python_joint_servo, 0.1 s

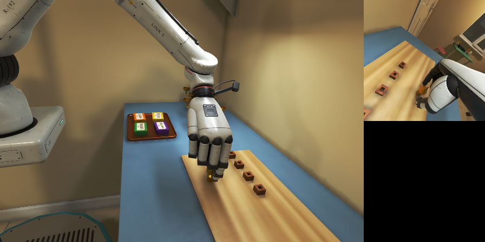R joints 12 37 94 -65 66 98, 631 -253 52, 0 -1 -100, -13 -99 1, 27, tips 21 33 177, 21 100 178, 9 62 106, -14 57 94, -30 55 85. Torso joints 505. Base. Camera 393 -678 392, 29 87 -39, 95 -30 5
arm.servo_j([0.201, 0.644, 1.649, -1.135, 1.149, 1.705])
arm.gripper.move(0.027)
arm.move_thumb(0.021, 0.033, 0.177)
arm.move_index(0.021, 0.100, 0.178)
arm.move_middle(0.009, 0.062, 0.106)
arm.move_ring(-0.014, 0.057, 0.094)
arm.move_little(-0.030, 0.055, 0.085)
torso.move(0.505)
base.move(0.000, 0.000, 0.000)

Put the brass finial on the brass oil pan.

arm.servo_j([0.200, 0.647, 1.653, -1.137, 1.142, 1.715])
arm.move_little(-0.030, 0.055, 0.084)
